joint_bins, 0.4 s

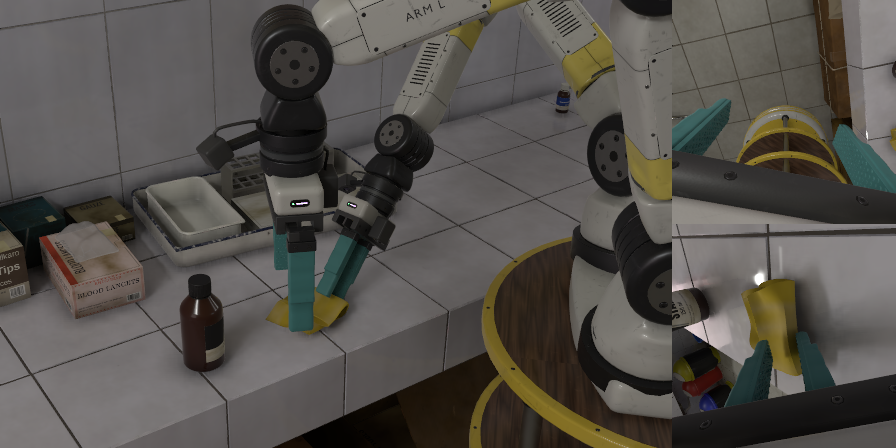R joints 50 47 48 134 21 -3 -10, 526 -56 34, 33 58 -74, -36 -65 -67, 28. L joints 6 9 -14 99 -7 69 2, 500 343 292, 0 0 -100, 35 -94 0, 110. Camera 313 1187 841, 15 -87 -48, -98 -18 2

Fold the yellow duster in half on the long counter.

75 72 80 124 144 165 151 83 128 128 128 128 128 128 128 255
